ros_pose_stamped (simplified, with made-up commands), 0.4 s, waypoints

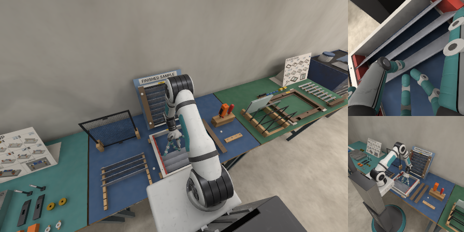R 389 -45 48, -66 -1 -75, 75 -2 -66, 19, tips 0 -17 146, 111 -36 131, 11 14 147, -10 14 146, -112 -36 129. Base. Camera 14 156 922, 59 -26 -77, -40 -92 0
pose: {position: {x: 0.3886, y: -0.0445, z: 0.0476}, orientation: {x: -0.668, y: -0.656, z: 0.253, w: 0.244}}
gripper: {position: 0.0187}
thumb: {thumb_x: 0.0000, thumb_y: -0.0172, thumb_z: 0.1464}
index: {index_x: 0.1106, index_y: -0.0362, index_z: 0.1312}
middle: {middle_x: 0.0105, middle_y: 0.0137, middle_z: 0.1467}
ring: {ring_x: -0.0104, ring_y: 0.0141, ring_z: 0.1465}
little: {little_x: -0.1121, little_y: -0.0364, little_z: 0.1292}
base: {forward: 0.0000, left: 0.0000, turn_left: 0.000}

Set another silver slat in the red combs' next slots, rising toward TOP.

pose: {position: {x: 0.3954, y: -0.0268, z: 0.0749}, orientation: {x: -0.674, y: -0.657, z: 0.242, w: 0.235}}
gripper: {position: 0.0188}
thumb: {thumb_x: 0.0000, thumb_y: -0.0177, thumb_z: 0.1461}
index: {index_x: 0.1132, index_y: -0.0369, index_z: 0.1287}
middle: {middle_x: 0.0105, middle_y: 0.0139, middle_z: 0.1467}
ring: {ring_x: -0.0099, ring_y: 0.0136, ring_z: 0.1466}
little: {little_x: -0.1120, little_y: -0.0362, little_z: 0.1295}
